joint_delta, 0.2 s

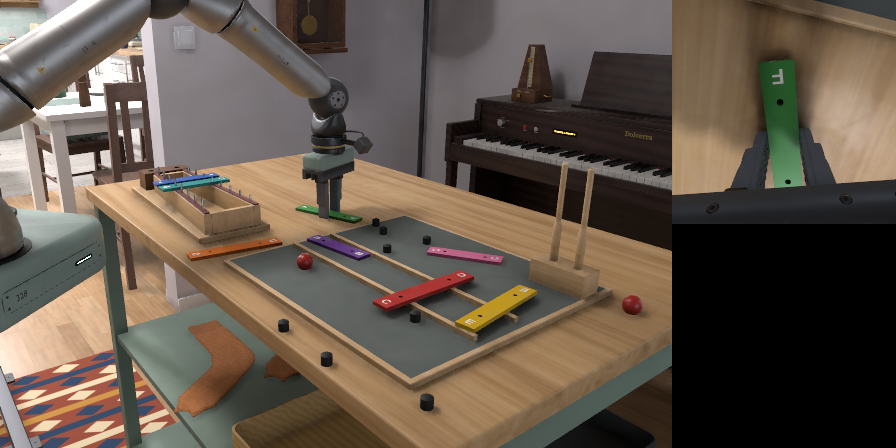R joints -49 50 -2 78 2 52 67, 459 462 812, 0 0 -100, -36 -93 -1, 27. Torso joints 463. Base. Camera 776 -670 1186, -24 91 -32, 97 26 0

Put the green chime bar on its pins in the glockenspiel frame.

R500501500501500498500473 B500500500
